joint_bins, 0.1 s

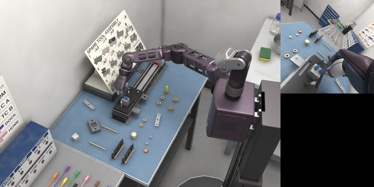R joints 71 44 -79 60 114 -65 -70, 570 -224 988, 0 0 -100, 27 96 0, 0, tips 13 34 105, 14 46 106, 5 37 62, -8 34 55, -18 32 49. Torso joints 774. Base. Camera 199 943 2391, 15 -64 -75, -98 -21 -2

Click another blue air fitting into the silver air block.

127 127 128 126 128 128 127 0 128 129 127 128 128 128 128 128 128 128 128 128 128 129 128 128 128 128 128
